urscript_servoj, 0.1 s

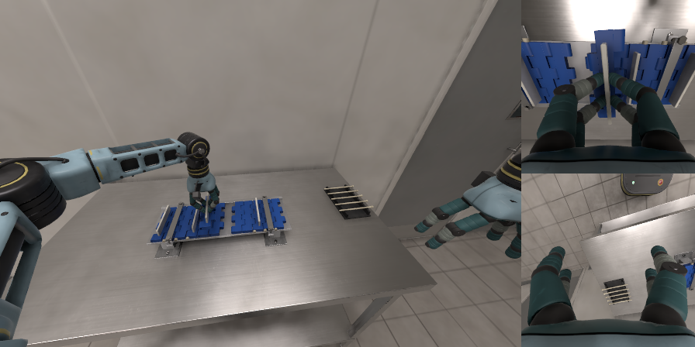R joints 112 75 -85 109 -76 112 127, 403 -349 278, 0 0 -100, 0 100 0, 112, tips 19 -66 131, 19 66 131, -19 66 131, -19 -66 131. L joints 108 44 -111 83 -76 84 141, 540 257 146, -1 0 -100, -27 96 1, 0, tips 19 6 131, 19 -10 131, -19 -7 131, -19 8 130. Torso joints 753. Base. Camera 142 12 572, 82 12 -56, 14 -99 0
servoj([1.9470, 1.3129, -1.4918, 1.9023, -1.3254, 1.9541, 2.2114]) # right
rq_move(0) # right
set_thumb([0.019, -0.066, 0.131]) # right
set_index([0.019, 0.066, 0.131]) # right
set_middle([-0.019, 0.066, 0.131]) # right
set_ring([-0.019, -0.066, 0.131]) # right
servoj([1.8811, 0.7758, -1.9412, 1.4482, -1.3285, 1.4629, 2.4637]) # left
rq_move(255) # left
set_thumb([0.019, 0.006, 0.131]) # left
set_index([0.019, -0.010, 0.131]) # left
set_middle([-0.019, -0.007, 0.131]) # left
set_ring([-0.019, 0.008, 0.130]) # left
set_torso([0.753])
set_base([0.000, 0.000, 0.0000])

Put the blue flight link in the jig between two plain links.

servoj([1.9471, 1.3142, -1.4914, 1.9030, -1.3237, 1.9540, 2.2114]) # right
servoj([1.8208, 0.5923, -1.9171, 1.2719, -1.3191, 1.4385, 2.4658]) # left
set_thumb([0.019, -0.014, 0.120]) # left
set_index([0.019, 0.019, 0.112]) # left
set_middle([-0.019, 0.023, 0.111]) # left
set_ring([-0.019, -0.020, 0.113]) # left
